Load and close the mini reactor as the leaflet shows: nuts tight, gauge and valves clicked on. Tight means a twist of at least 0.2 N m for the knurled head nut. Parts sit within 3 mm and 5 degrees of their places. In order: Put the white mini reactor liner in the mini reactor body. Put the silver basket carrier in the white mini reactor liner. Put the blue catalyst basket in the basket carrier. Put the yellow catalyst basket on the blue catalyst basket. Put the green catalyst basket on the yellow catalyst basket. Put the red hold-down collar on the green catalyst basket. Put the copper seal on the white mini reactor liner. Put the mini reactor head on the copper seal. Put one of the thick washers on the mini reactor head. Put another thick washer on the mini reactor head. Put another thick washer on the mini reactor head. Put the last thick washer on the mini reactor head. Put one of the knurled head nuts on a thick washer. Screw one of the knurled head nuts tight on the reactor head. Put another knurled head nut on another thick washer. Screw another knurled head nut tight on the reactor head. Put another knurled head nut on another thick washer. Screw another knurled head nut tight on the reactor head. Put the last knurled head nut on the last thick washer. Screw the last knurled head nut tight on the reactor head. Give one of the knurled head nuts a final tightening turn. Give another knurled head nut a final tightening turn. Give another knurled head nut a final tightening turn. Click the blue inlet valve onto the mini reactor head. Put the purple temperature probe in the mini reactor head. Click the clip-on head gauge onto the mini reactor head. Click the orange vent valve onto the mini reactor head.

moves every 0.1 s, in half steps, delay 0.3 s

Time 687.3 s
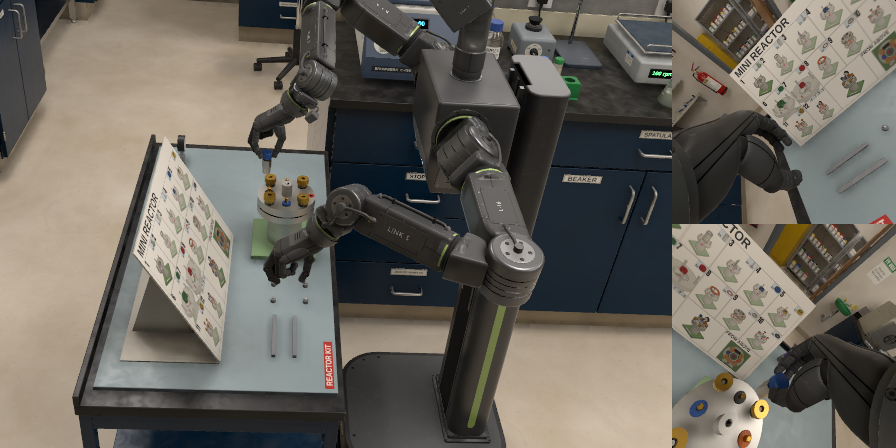C536 R481730631499600500400499496017t513524604i519553605m505554605r491536547l482535543e509655702 L497740538500600500600500505033t512483604i520438606m505438605r492466555l482467550e588703507

Rt501517495
R510512495
hold
hold
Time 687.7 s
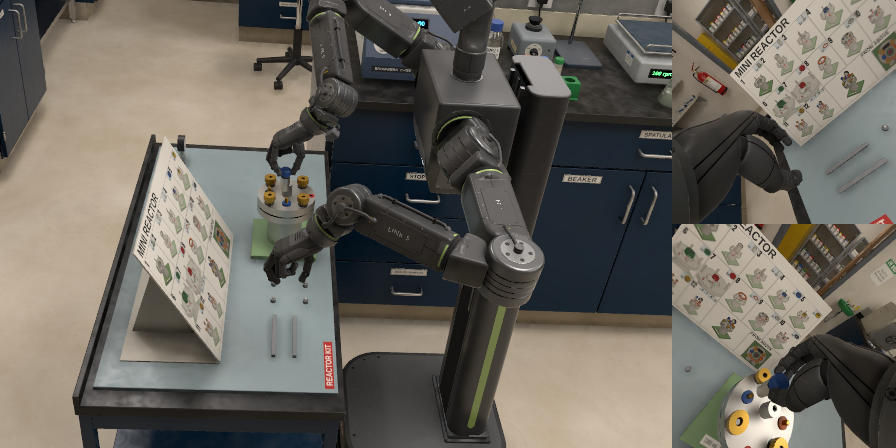C536 R490734621500600500400500496017t513524604i519553605m505554605r491536547l482535543e508653688 L497740538500600500600500505033t512483604i520438606m505438605r492466555l482467550e588702507

hold
hold
hold
R500500504
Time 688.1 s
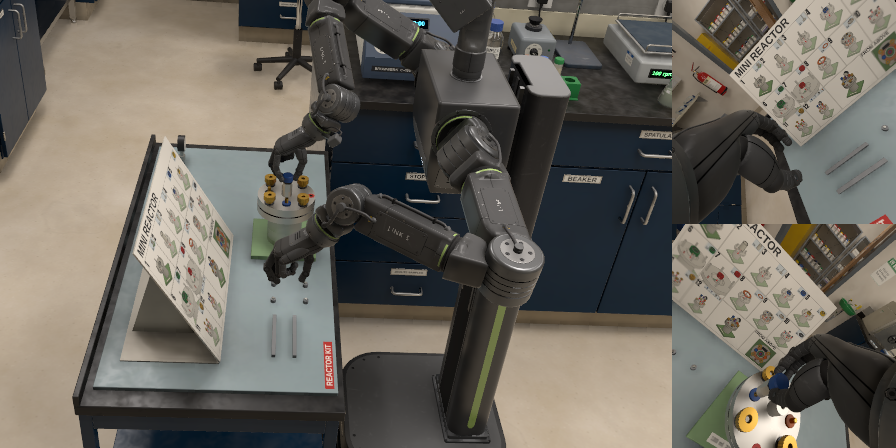C536 R491736620500600500400500496017t512524604i519552605m505554605r491536547l482535543e508654687 L497740538500600500600500505033t512483604i520438606m505438605r492466555l482467550e588702507

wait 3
R502500504
R502502504
R504510504
R504516504
R502522504
R502522502
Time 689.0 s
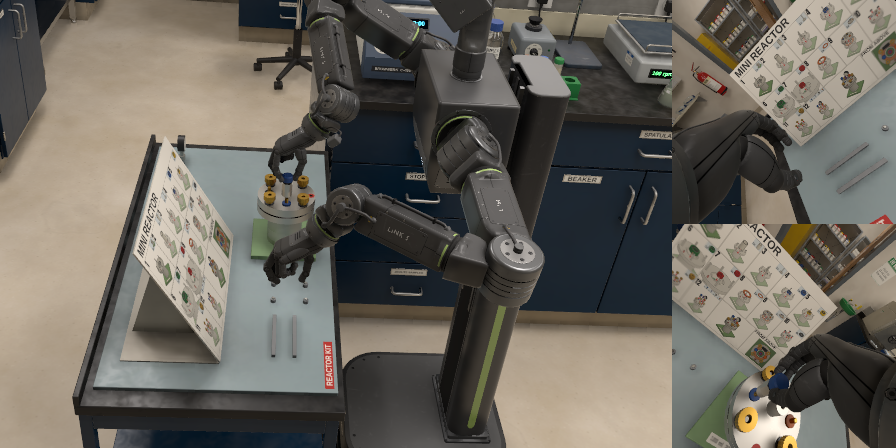C536 R491736620500600500400500496017t512524604i519552605m505554605r491536547l482535543e508655687 L497740538500600500600500505033t512483604i520438606m505438605r492466555l482467550e588702507

R502516502
hold
Rt501518494i499491497m500492497
hold
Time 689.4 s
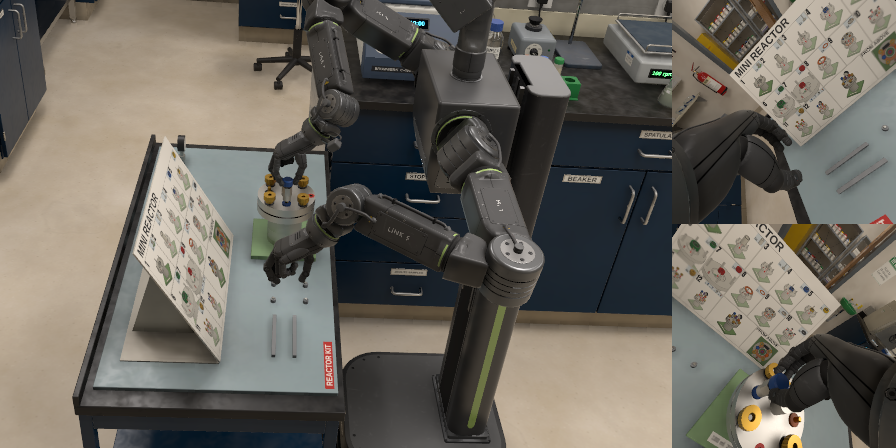C536 R491739620500600500400500496017t512524604i519552605m505554605r491536547l482535543e507656686 L497740538500600500600500505033t512483604i520438606m505438605r492466555l482467550e588702507

hold
R502500502t501509498i499495499m500496499
Rt501500500i499500500m500499500
Rt500499500i500501500m500501500
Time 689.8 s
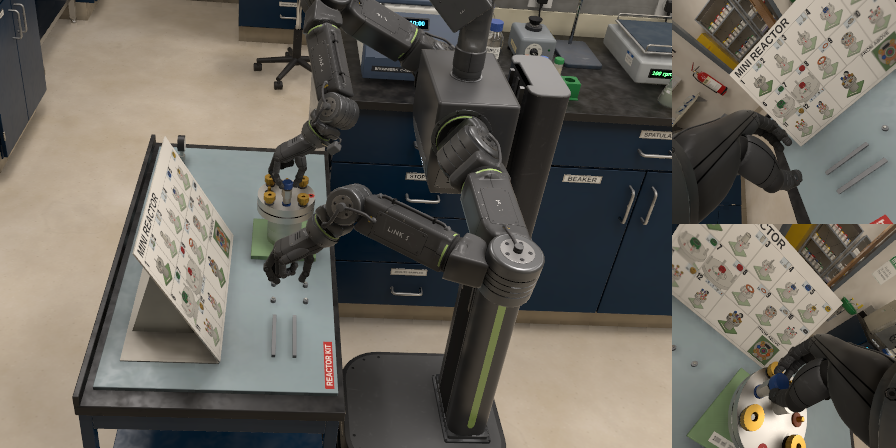C536 R491741620500600500400500496017t512524604i520552605m505554605r491536547l482535543e506657686 L497740538500600500600500505033t512483604i520438606m505438605r492466555l482467550e588702507

Rt500499500i500502500m500502500
Rt500498500i500502500
Rt500497500i500503500m500503500
Rt501496500i500505500m500504500r500500501l500498502
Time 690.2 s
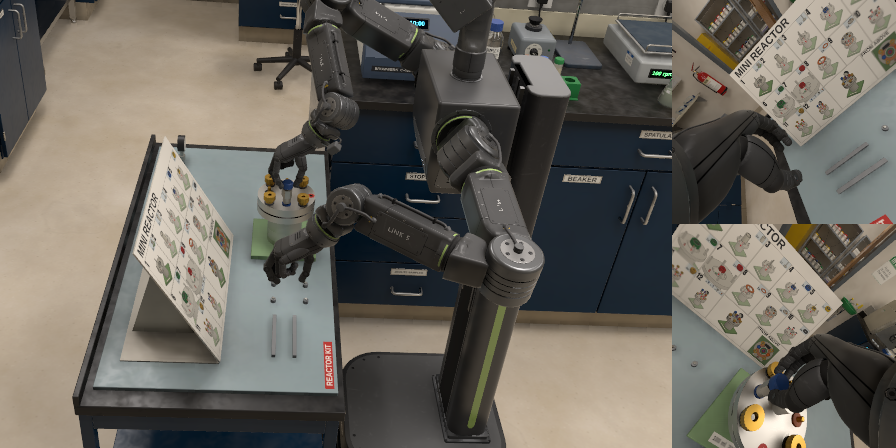C536 R491741620500600500400500496020t512522605i520554606m505555605r491536547l482535543e506657686 L497740538500600500600500505033t512483604i520438606m505438605r492466555l482467550e588702507

Ri500505500r500499505l500499502
Rl501498505
Rm501501500r500499503l500500503
Rr500500502l500500502
Rr500500502l500500501
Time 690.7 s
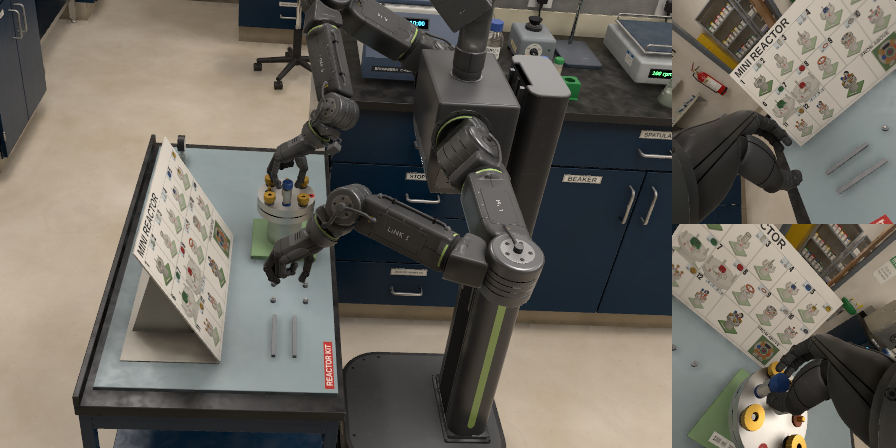C536 R491741620500600500400500496029t512518605i520559606m505560606r491535549l481534544e506657686 L497740538500600500600500505033t512483604i520438606m505438605r492466555l482467550e588702507

Rl501500501
Rr500500502l501500501
R502494504l500500501
R502486504l500500501
R500478502
R500474502
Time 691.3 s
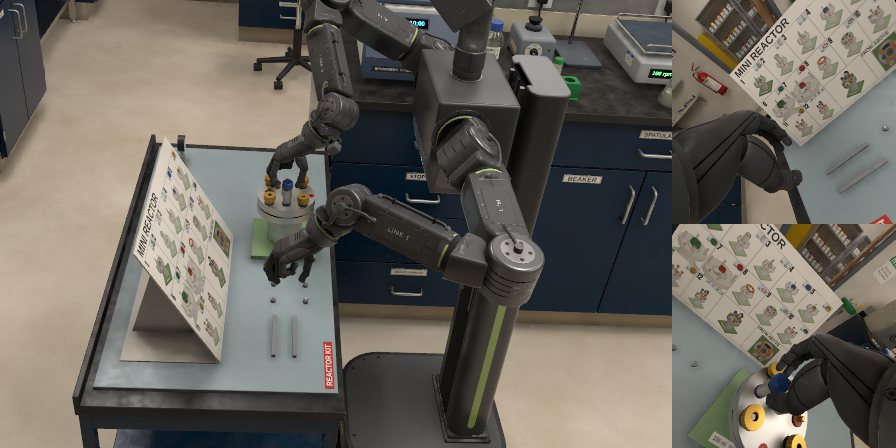C536 R491741620500600500400500496031t512518605i520561606m506561606r491534554l482533548e506657686 L497740538500600500600500505033t512483604i520438606m505438605r492466555l482467550e588702507

R502478502
R502486502
hold
hold
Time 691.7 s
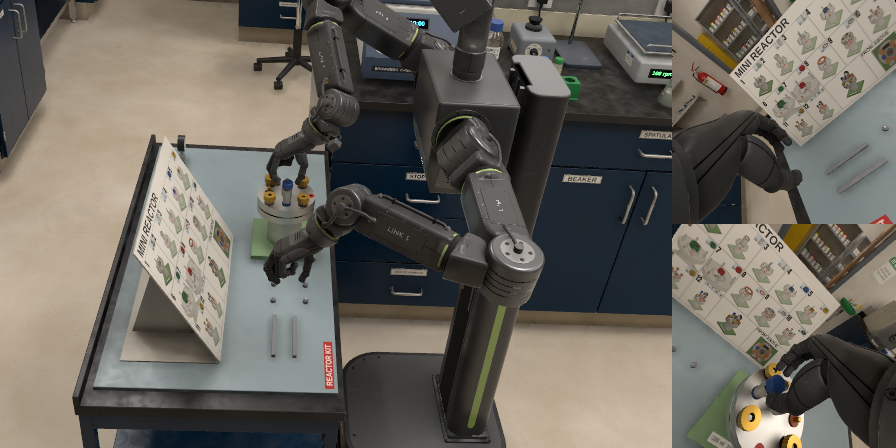C536 R491738620500600500400500496031t512518605i520561606m506561606r491534555l482533549e507656687 L497740538500600500600500505033t512483604i520438606m505438605r492466555l482467550e588702507

Rt500505500i500494500m500494500l501499501
hold
Rt500505500i500494500m500494500
Rt500505500i500494500m500494500
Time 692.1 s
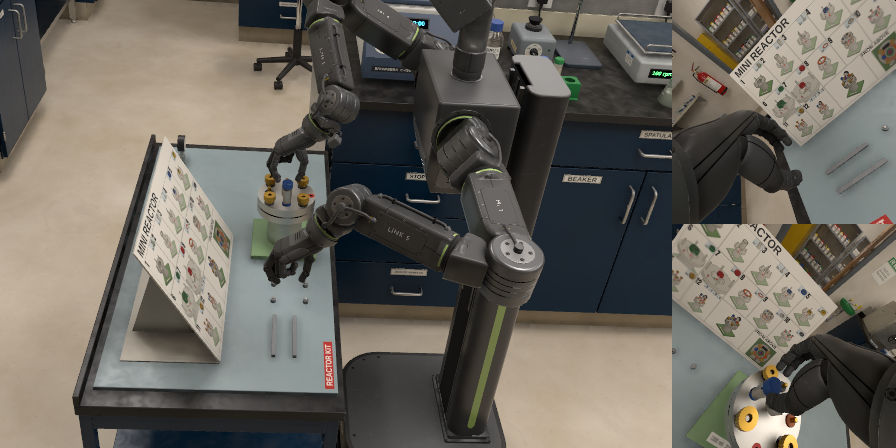C536 R491737620500600500400500496030t512518605i520560606m506560606r491534555l482533549e507655687 L497740538500600500600500505033t512483604i520438606m505438605r492466555l482467550e588702507

Rt500504500i500494500m500494500
Rt500504500i500494500m500494500
Rt500505500
Rt500505500
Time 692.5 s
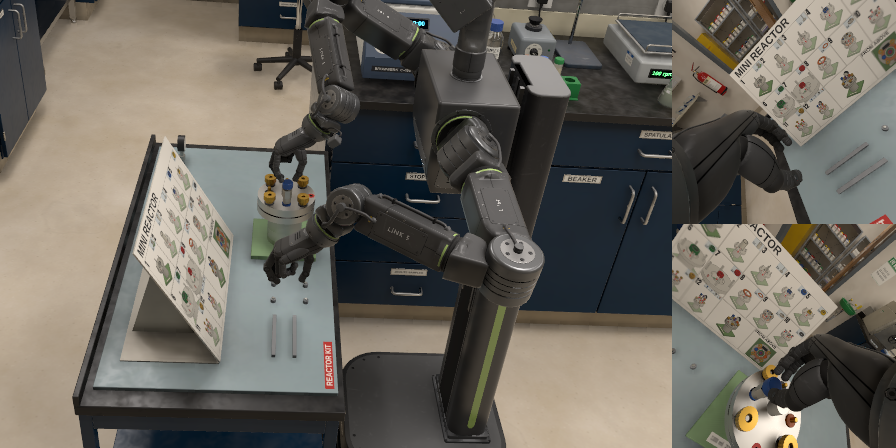C536 R491737620500600500400500496015t513524605i520552606m506552606r491534555l482532550e507655687 L497740538500600500600500505033t512483604i520438606m505438605r492466555l482467550e588702507

Rt500503499i500497499m500498499
Rt501511496i499494497m499494497r500500499l500501499
Rt500501500i501500500m499500500r500499500l500501500
R504498504i501502501m500502501
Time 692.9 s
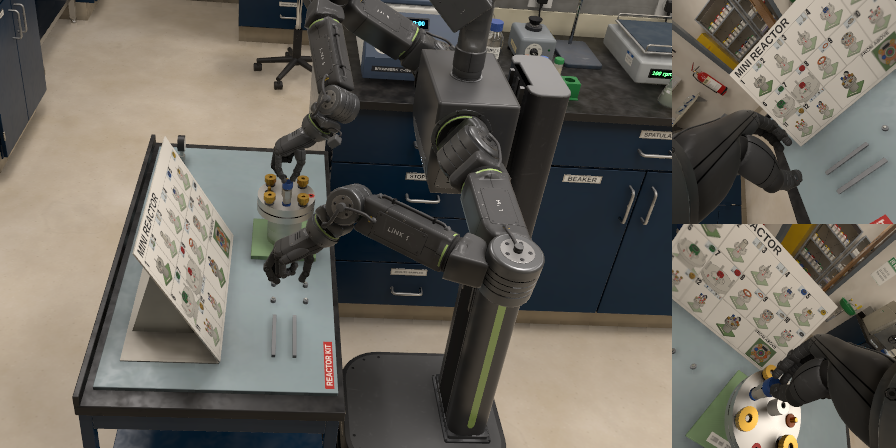C536 R491737620500600500400500496005t513530605i520547606m506547606r491534555l482532550e507655687 L497740538500600500600500505033t512483604i520438606m505438605r492466555l482467550e588702507

Rr500500501
Ri500501500
R502498502l500499500
hold
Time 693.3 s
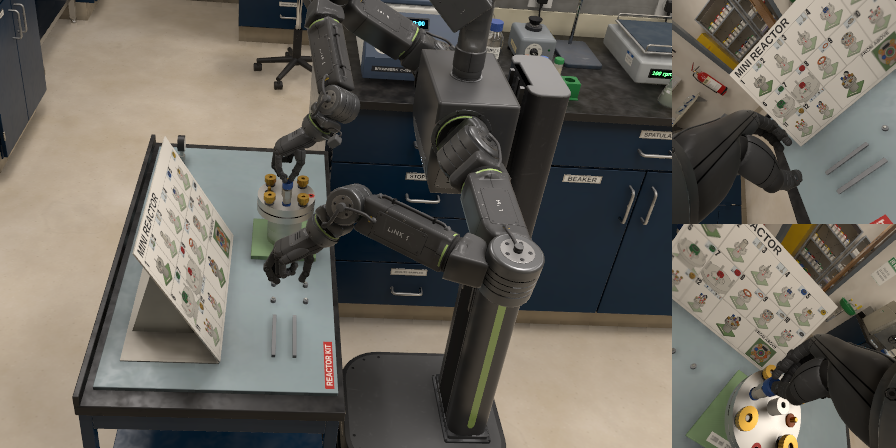C536 R491737620500600500400500496002t513532604i520546605m505546605r491534555l482533550e507655687 L497740538500600500600500505033t512483604i520438606m505438605r492466555l482467550e588702507

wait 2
R502502502e502498496
R502510502e501500492
R502516502
R502518502
R502522502
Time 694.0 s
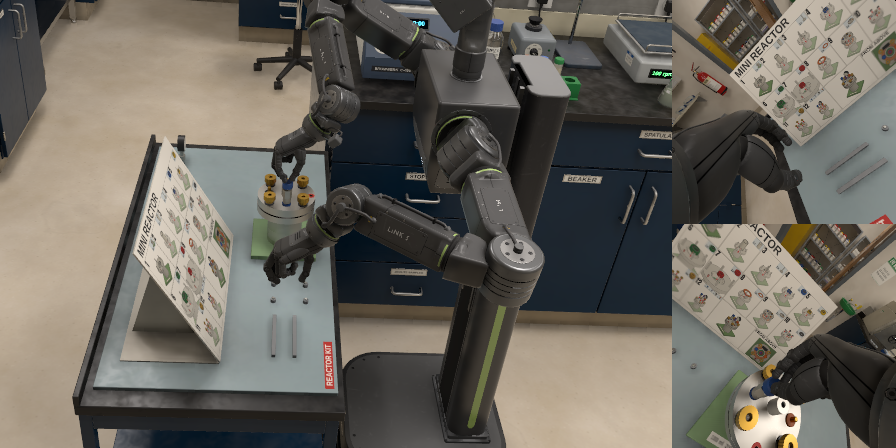C536 R492737620500600500400500496003t513531604i520547605m505547605r491534556l482532550e507655687 L497740538500600500600500505033t512483604i520438606m505438605r492466555l482467550e588703507

R502528502t500501500
R500530502m500502502
Rm500503502
Rt501502500
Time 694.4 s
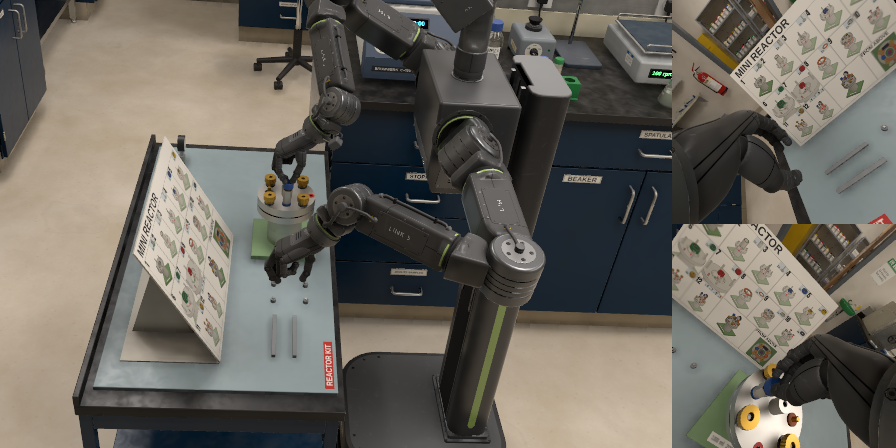C536 R492738620499600500400499496004t512529605i520547605m505545604r491534556l482532550e508655686 L497740538500600500600500505033t512483604i520438606m505438605r492466555l482467550e588703507

R500528504t501503500
R500528504t501508498i499495499m500499501r500500499l500501499
Rm500499500r500500498l501501498
Rr500500497
R498518504l500500498
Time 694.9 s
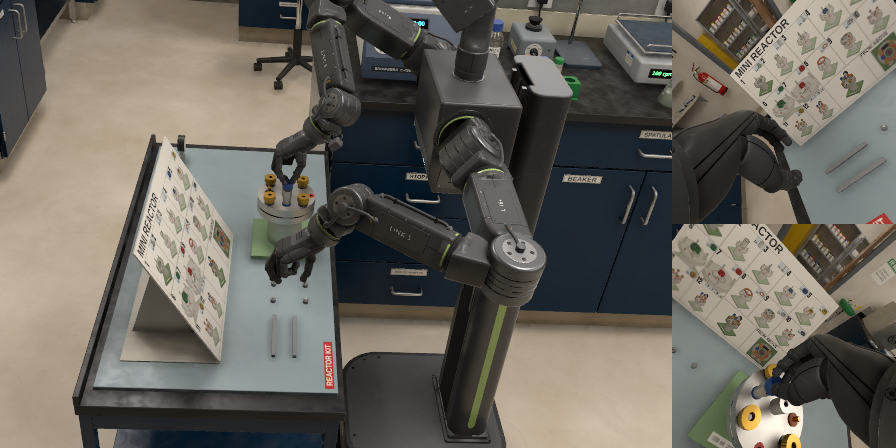C536 R492738620499600500400499496004t512531604i520548606m505547604r491534556l482532550e507656686 L498740538500600500600500505033t512483604i520438606m505438605r492466555l482467550e588702507

R496508504r500500498l500500498
R497498506r500500498l500500498
R499490506i498495498
R499488506t502501499i499500499m500503501
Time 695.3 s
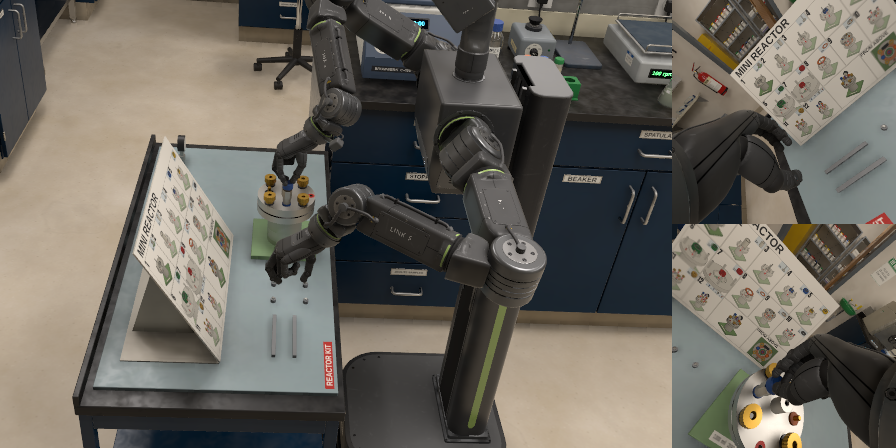C536 R492738620500600500400500496002t511533604i521548606m505546603r491534553l482533548e507656686 L498740538500600500600500505033t512483604i520438606m505438605r492466555l482467550e588703507

Rt501493500i500507499m500510502r500500502l500500501
R501494506t500484501i500514500m500514501r500499503
hold
Rm500506500r500500502l500500501
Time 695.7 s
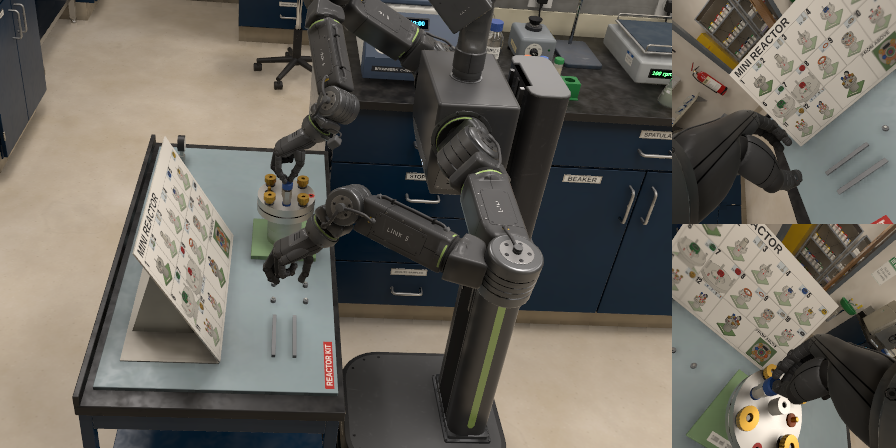C536 R491737620500600500400500496000t513534603i520547605m505548604r492534551l482533546e508655687 L497740538500600500600500505033t512483604i520438606m505438605r492466555l482467550e588703507

Rl500500501
Rl500500501
Rt500499500l500500501
Rl500500501
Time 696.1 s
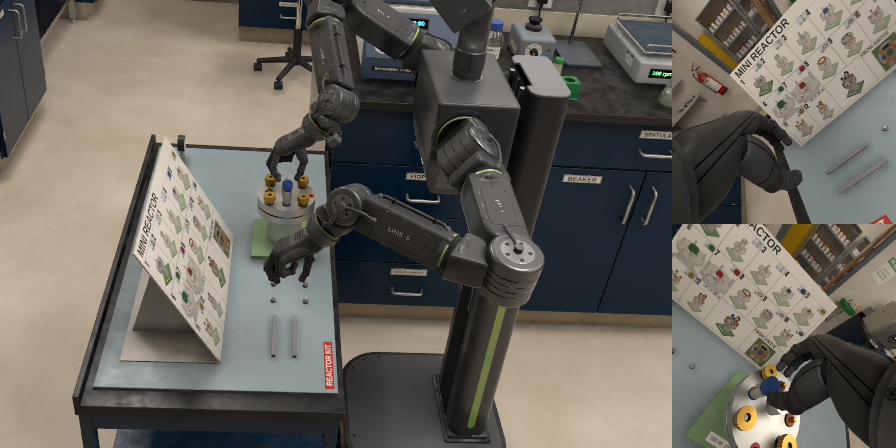C536 R491736621500600500400500496029t512519604i520560605m505561605r492533555l482533548e508655688 L497740538500600500600500505033t512483604i520438606m505438605r492466555l482467550e588703507

R502500502
R502508502l501500501
R502518502
R502526502
R502526502
R502518502
hold
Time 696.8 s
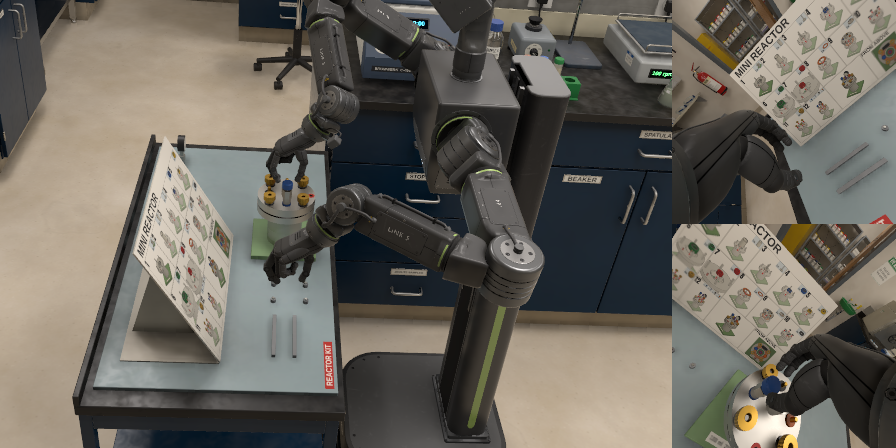C536 R491738621500600500400500496030t512518604i520560605m505561605r492533555l482533549e507656687 L497740538500600500600500505033t512483604i520438606m505438605r492466555l482467550e588703507

hold
Rt500503500i500498500m500498500
Rt500505500i500496500m500496500
Rm500496500
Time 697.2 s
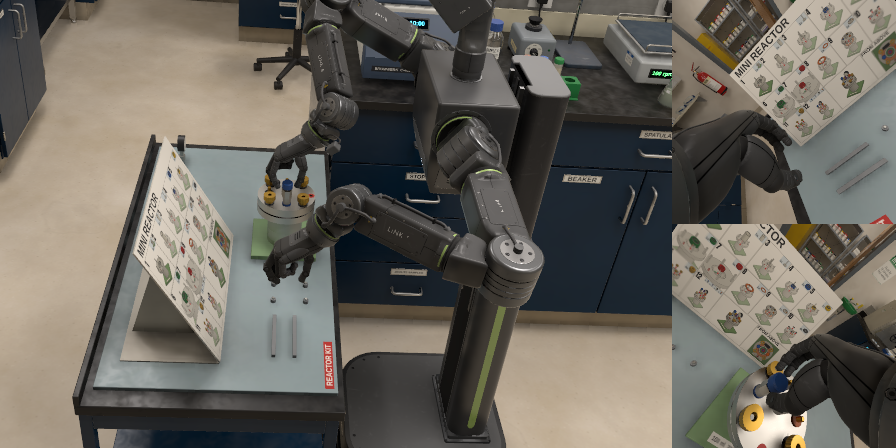C536 R491741621500600500400500496030t512518604i520560605m505561605r492533555l482533549e506658686 L497740538500600500600500505033t512483604i520438606m505438605r492466555l482467550e588703507

Rt500504500i500496500m500496500
Rt500499500i500496500m500496500
Rt500499500i500496500m500496500
Ri500501500m500496500
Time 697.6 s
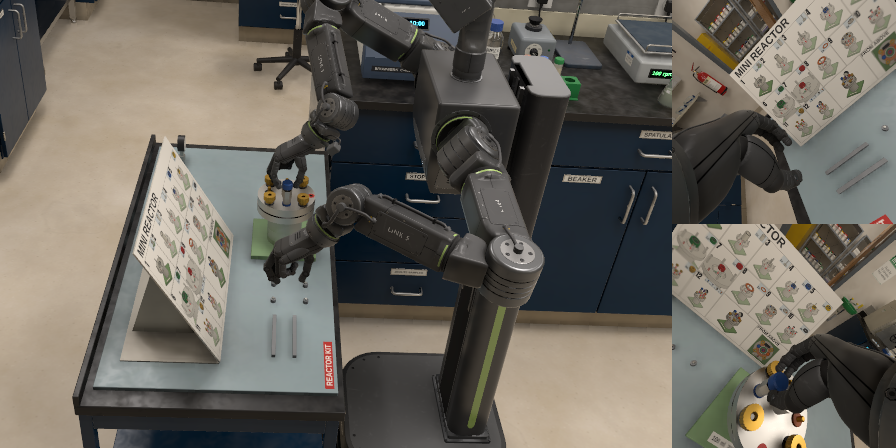C536 R491741621500600500400500496023t512521605i520557605m505557605r492533555l482533549e506658686 L497740538500600500600500505033t512483604i520438606m505438605r492466555l482467550e588703507

Rt500503500i500499500m501500500
Rt501506499i500498499m500499499r500501499l500500499
Rr500500498l500500498
R502500502t500505499i500497499m500497499r500500498
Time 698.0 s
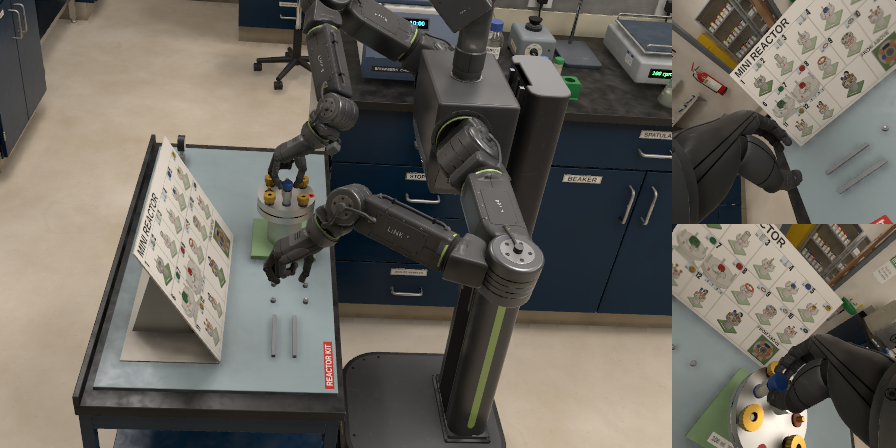C536 R491741621500600500400500496021t512520605i520555605m505553605r492533555l482533549e506658686 L497740538500600500600500505033t512483604i520438606m505438605r492466555l482467550e588703507

Rr500500498l500500498
hold
Rr500501498
hold
R502494502
R502490502
hold
R502492502
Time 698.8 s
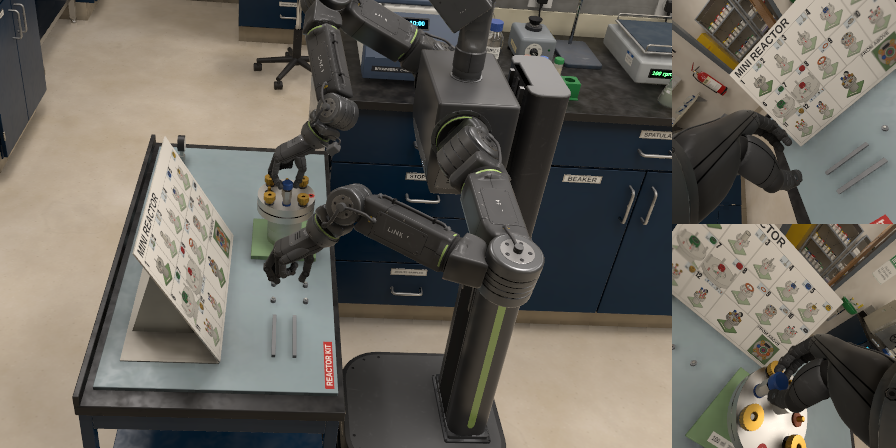C536 R491741621500600500400500496019t512522605i520554605m505554605r492534551l482533547e506658686 L497740538500600500600500505033t512483604i520438606m505438605r492466555l482467550e588703507

hold
hold
hold
Rt501504499i499498500m500498499
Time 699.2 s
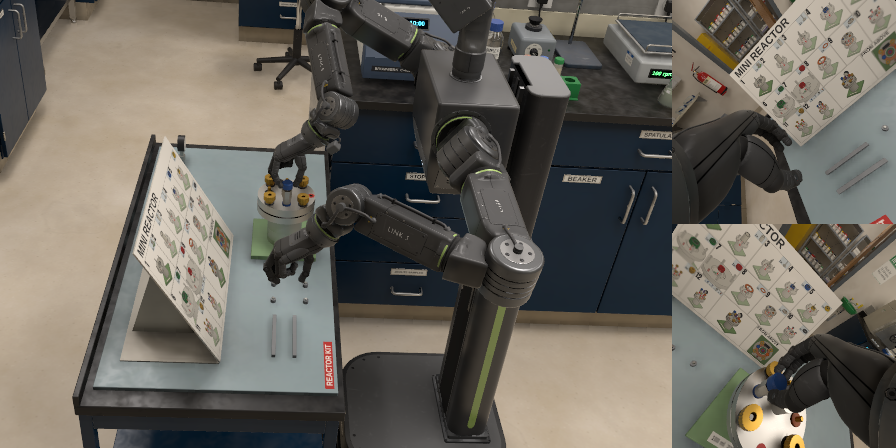C536 R491740621500600500400500496019t512522605i520554605m505554605r492534551l482533547e506657687 L497740538500600500600500505033t512483604i520438606m505438605r492466555l482467550e588703507

Rt500501500i500499500m500499500
Rt500499500i500501500m500501500
Rt500499500m500501500
Rt500498500i500502500m500502500
Rt500497500i500503500m500503500
Rt500495500i500505500m500506500r500500501l500500501
Rt500497500i500505500r500500502
Rl500499502
Rr500500502
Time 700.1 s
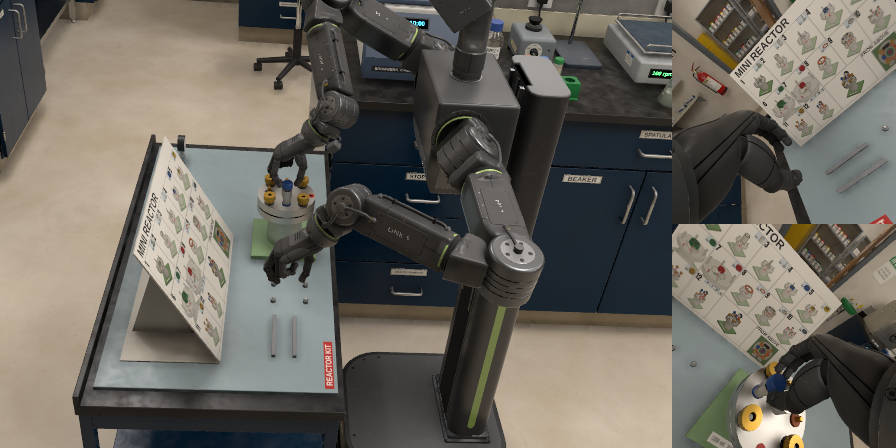C536 R491740621500600500400500496026t512519605i520557605m505557605r492534551l482533547e506657687 L497740538500600500600500505033t512483604i520438606m505438605r492466555l482467550e588703507

Rl500500501
Rr500500502l501500501
R500494504t500503500i500497500m500497500l501500501
R498478504t501506499i499498500m500497499e509484505
R493460507t500503500i500498500m500498500l500500501e513476513
R475454513t500501500e515476523
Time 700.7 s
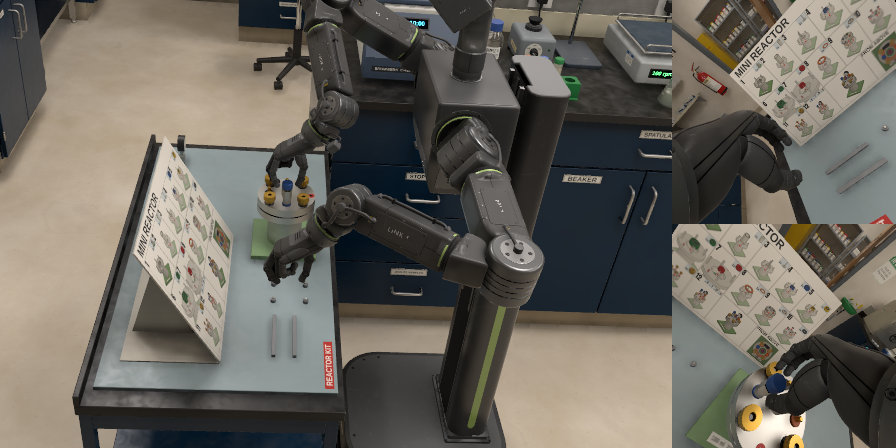C536 R491740621500600500400500496032t512516605i520561605m505561605r492534554l482533549e506657687 L497740538500600500600500505033t512483604i520438606m505438605r492466555l482467550e588703507

R454460521
R425472532
R402488543
R385500549
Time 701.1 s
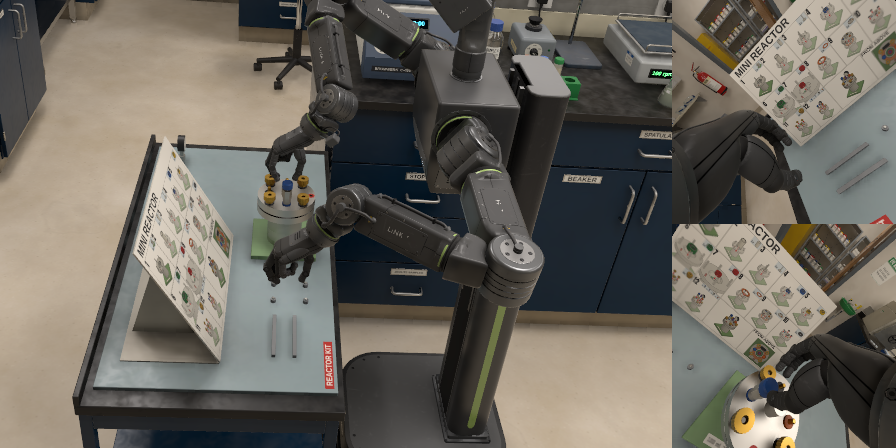C536 R490736621500600500400500496026t513520605i520559605m505559605r492534555l482533550e508654689 L497740538500600500600500505033t512483604i520438606m505438605r492466555l482467550e588703507

R377510554e488532541
R375518554e485536532
R375526554e484540524
R377534554e480548516
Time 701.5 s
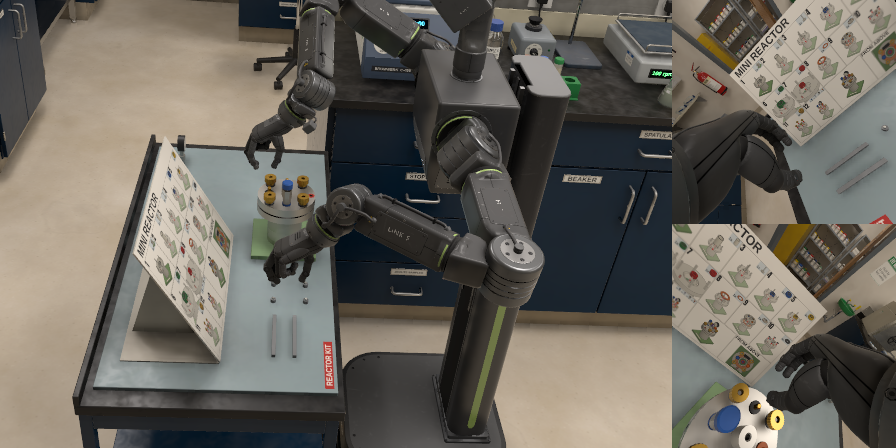C536 R476733627501600500400501496026t513520605i520559605m505559605r492534555l482533550e508656697 L497740538500600500600500505033t512483604i520438606m505438605r492466555l482467550e588703507

R379540551500498502500e479552508
R381546551
R383552549
R387562549
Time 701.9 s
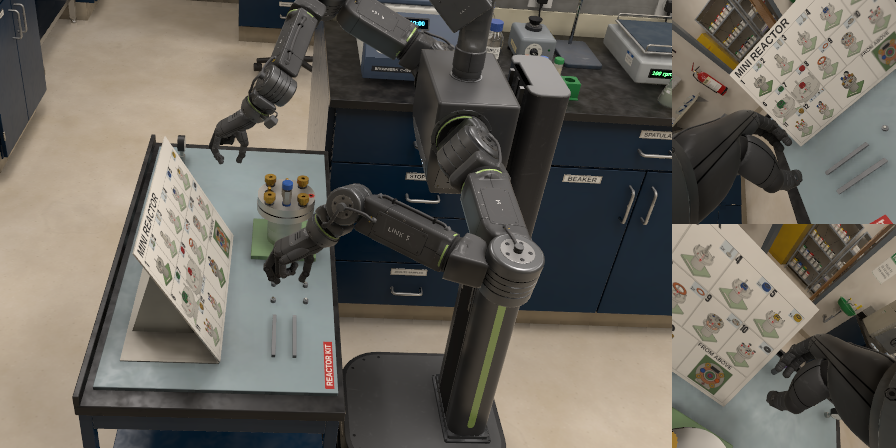C536 R456736634501600500400501496026t513520605i520559605m505559605r492534555l482533550e505662701 L497740538500600500600500505033t512483604i520438606m505438605r492466555l482467550e588703507

R392570546
R406580540
R421586535e479596474
R446584524
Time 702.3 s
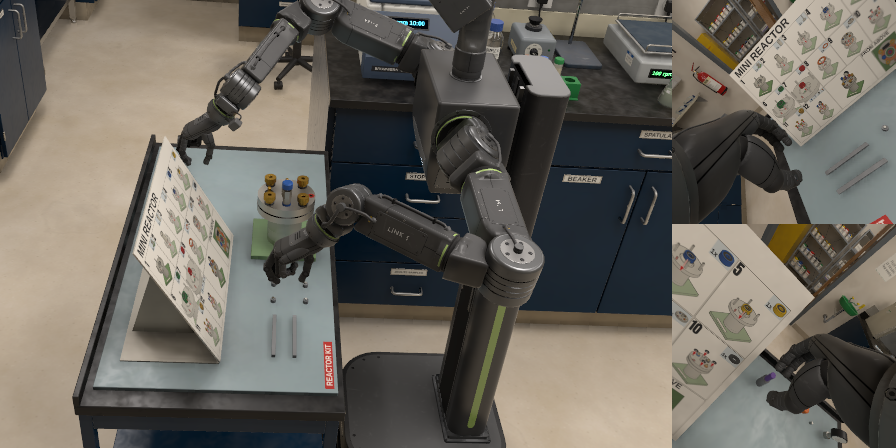C536 R436744642501600500400501495026t513520605i520559605m505559605r492534555l482533550e501672701 L497740538500600500600500505033t512483604i520438606m505438605r492466555l482467550e588703507

R467572516
R485548510
hold
hold
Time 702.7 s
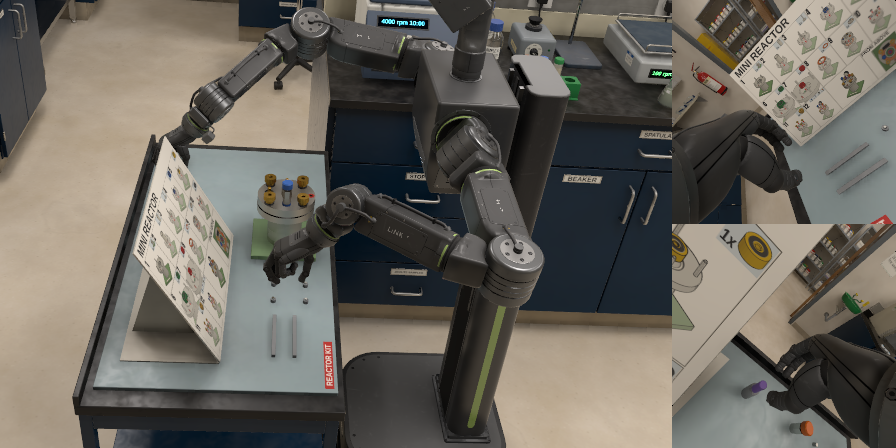C536 R422757648501600500400501495026t513520605i520559605m505559605r492534555l482533550e498686698 L497740538500600500600500505033t512483604i520438606m505438605r492466555l482467550e588703507

hold
R502500502500500500500
hold
hold
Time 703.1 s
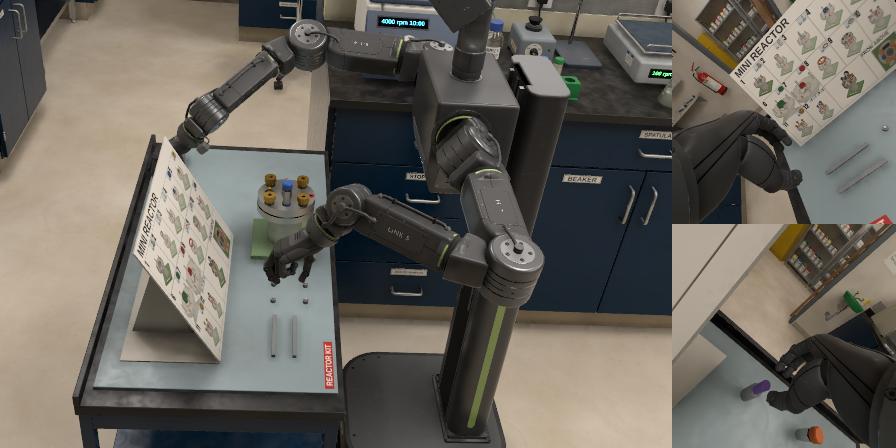C536 R420763649500600500400500495026t513520605i520559605m505559605r492534555l482533550e497691696 L497740538500600500600500505033t512483604i520438606m505438605r492466555l482467550e588703507

hold
R502510498
R500522496
R500536496
R500542498e499544488
R502542500e501544494
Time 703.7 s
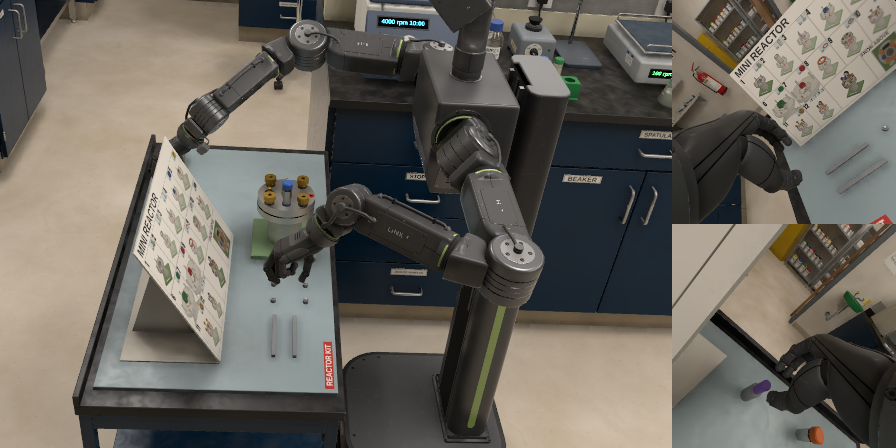C536 R420763649500600500400500495026t513520605i520559605m505559605r492534555l482533550e497691696 L497740538500600500600500505033t512483604i520438606m505438605r492466555l482467550e588703507

R502534502
hold
R502510502
R502502502
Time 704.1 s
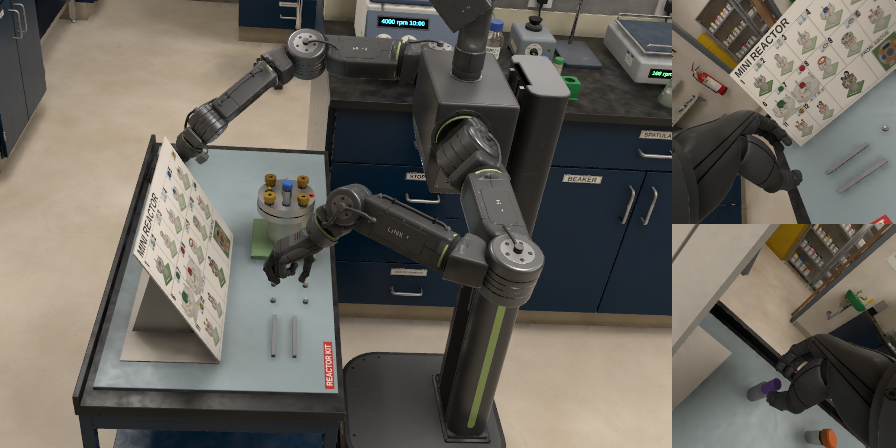C536 R420770648500600500400500495026t513520605i520559605m505559605r492534555l482533550e497697694 L497740538500600500600500505033t512483604i520438606m505438605r492466555l482467550e588703507

Rt500503500i500497500m500497500
Rt500505500i500495500m500495500
Rt500505500m500494500
Rt500505500i500495500m500494500
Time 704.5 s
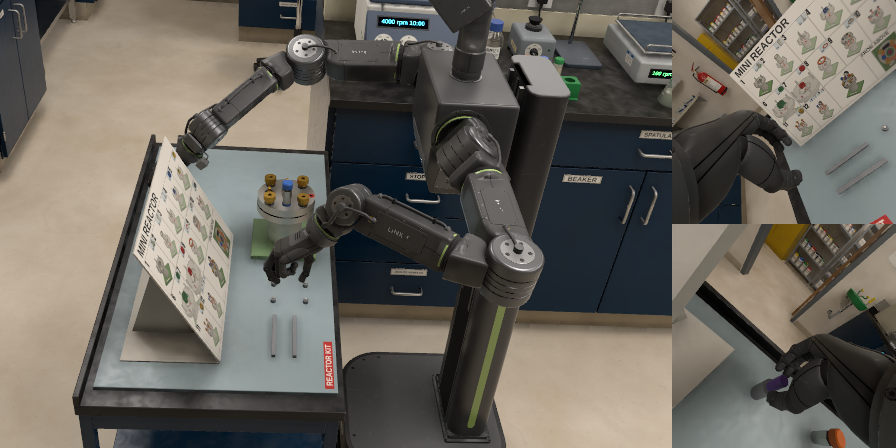C536 R420773648500600500400500495026t513520605i520559605m505559605r492534555l482533550e497699694 L497740538500600500600500505033t512483604i520438606m505438605r492466555l482467550e588703507

Rt500505500i500495500m500494500
Rt500505500i500495500m500494500
Rt500500499i500495500m500499500
Rt500500499i500495500m500500499
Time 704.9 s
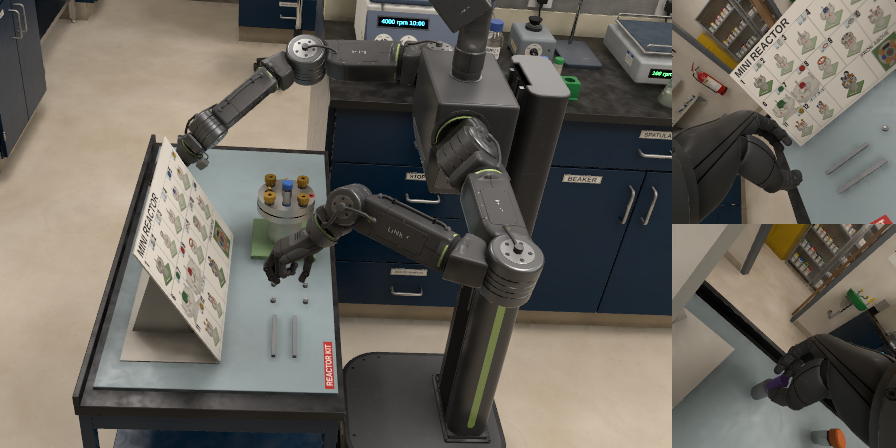C536 R420773648500600500400500495015t513526605i520553605m505552606r492534555l482533550e497699694 L497740538500600500600500505033t512483604i520438606m505438605r492466555l482467550e588703507

Ri499494500
Rt500508498i499498499m500495498
Rt501513497i499498498m499493498r500500498l500500498
Rt501513497i499498498m499493498l501500498
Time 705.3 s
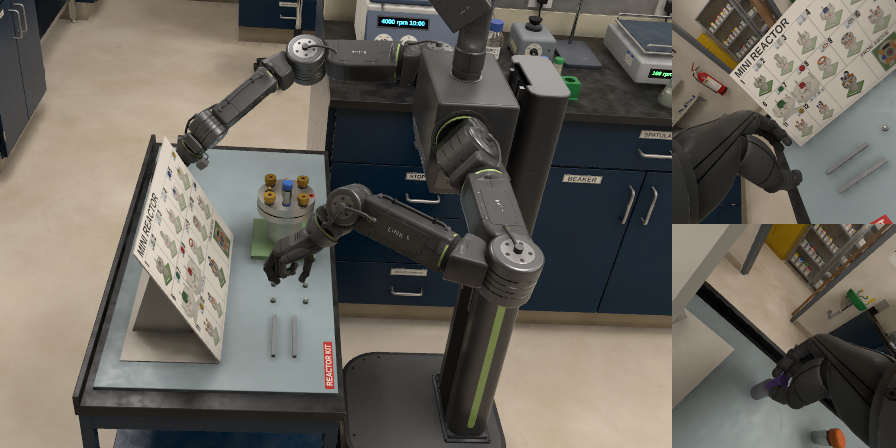C536 R420773648500600500400500495010t513526605i521548606m506550606r492534555l482533550e497699694 L497740538500600500600500505033t512483604i520438606m505438605r492466555l482467550e588703507

Ri499496498r500500498l501500498
Rt501510497m500492497r500500498l501500498
Rr500500498
Rr500500498l500500498
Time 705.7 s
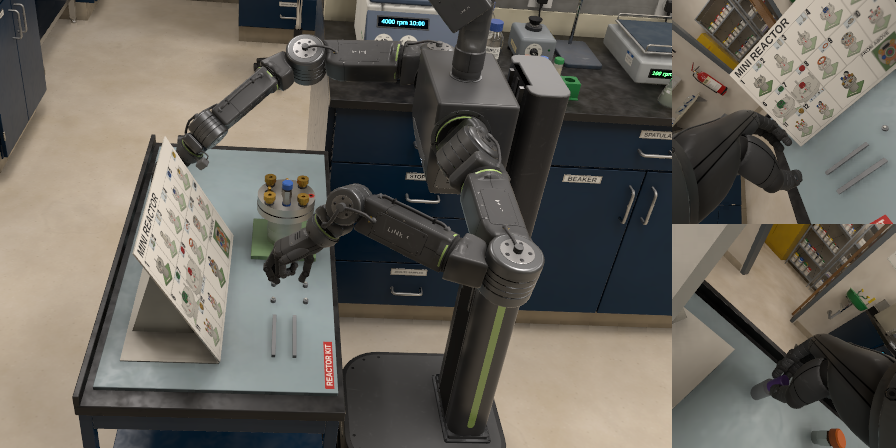C536 R420773648500600500400500495007t513529604i520547605m505550606r492534554l482533549e497699694 L497740538500600500600500505033t512483604i520438606m505438605r492466555l482467550e588703507

Rt500511496r500500498l500500498
Rr500500498
Rt500512496i499495498r500500498l500500498
Rm500492496r500500498l500501498
hold
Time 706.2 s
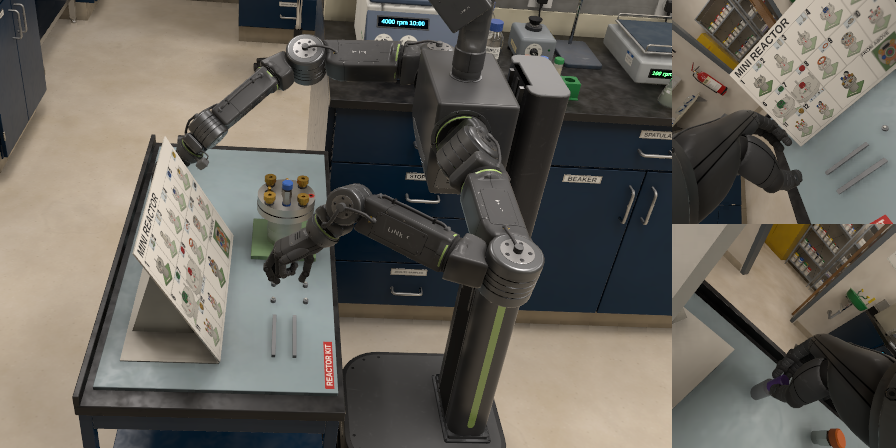C536 R420773648500600500400500495007t513528604i520547605m505549606r492534551l483533546e497699694 L497740538500600500600500505033t512483604i520438606m505438605r492466555l482467550e588703507

Rt501513496m499491496r499501498
Rl500501499
R502486502
R502466502t501514495r500501499
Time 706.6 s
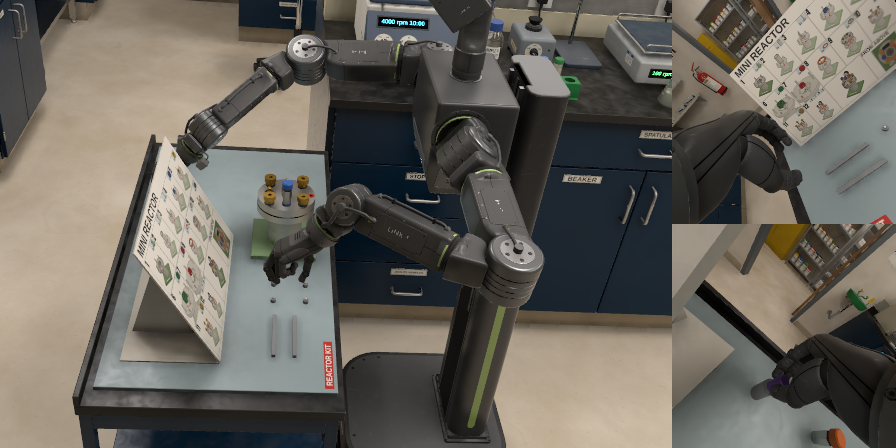C536 R420773648500600500400500495007t513528604i520546605m506549606r492534548l482534544e497699694 L497740538500600500600500505033t512483604i520438606m505438605r492466555l482467550e588703507

R502444502i498495498l500501500
R502430502
R510420501m500491496r500501500
R524412497e504438522
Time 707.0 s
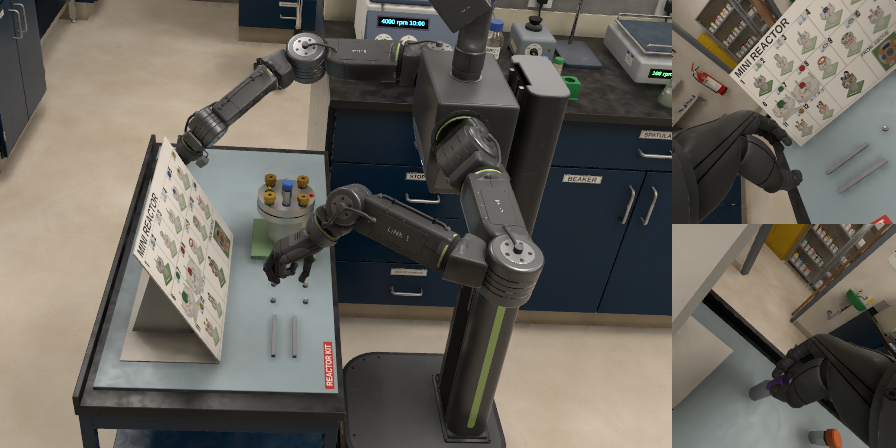C536 R420770648500600500400500495006t513529604i520546605m505549606r491535547l482535543e497698695 L497740538500600500600500505033t512483604i520438606m505438605r492466555l482467550e588703507

R547408491
R573406486
R596410479
R614418476
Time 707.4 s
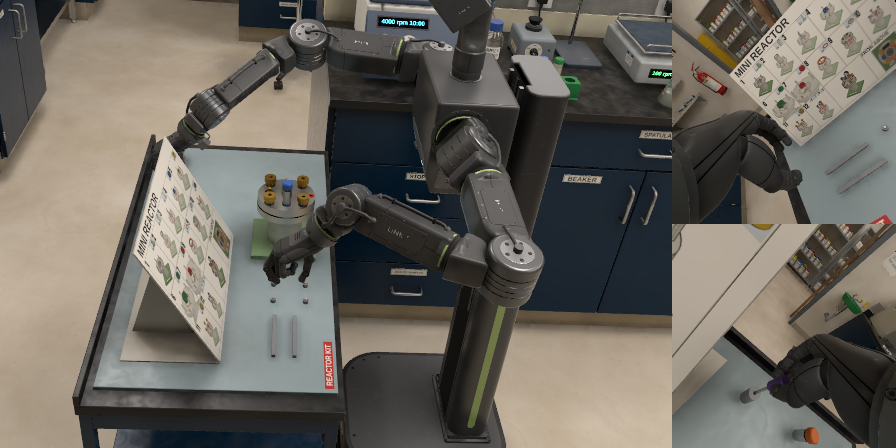C536 R421758647500600500400500495007t513529604i519547605m505549606r492536547l482535543e498691698 L497740538500600500600500505033t512483604i520438606m505438605r492466555l482467550e588703507

R626428472e524432536
R633436469e523438526
R637444467e522442518
R639450469t500514495i499494498e521446512
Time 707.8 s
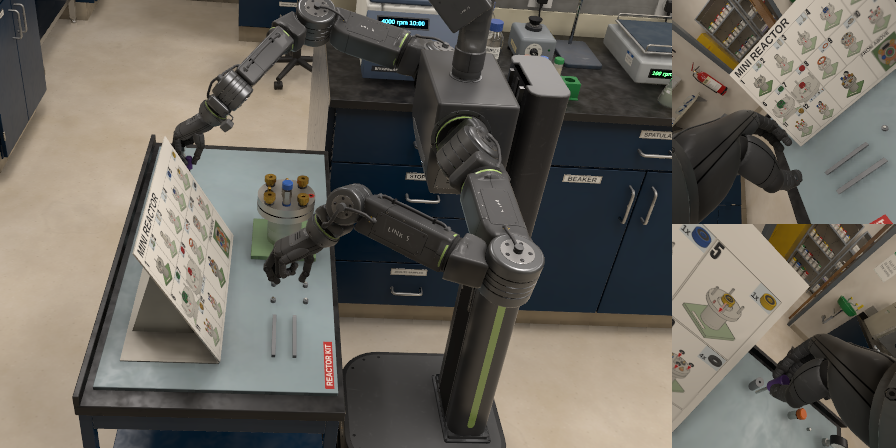C536 R436744644499600500400499495007t513529604i519547605m505549606r492536547l482535543e500679705 L497740538500600500600500505033t512483604i520438606m505438605r492466555l482467550e588703507

R641454469e520448502
R641460469e523438487
R641466469e527428471
R641472467e533414454
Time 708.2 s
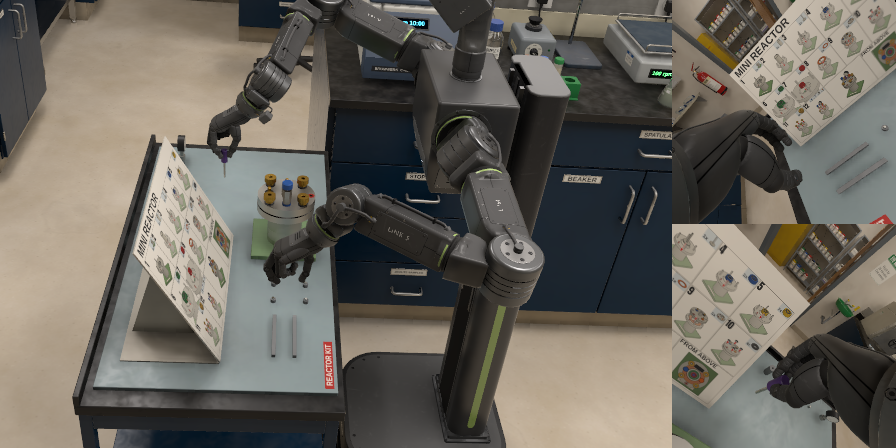C536 R457735638499600500400499495007t513529604i520547605m505549606r492536547l482535543e504669709 L497740538500600500600500505033t512483604i520438606m505438605r492466555l482467550e588703507

R628484472e533420448
R606496478e530432446
R575506486e521452455
R544506493
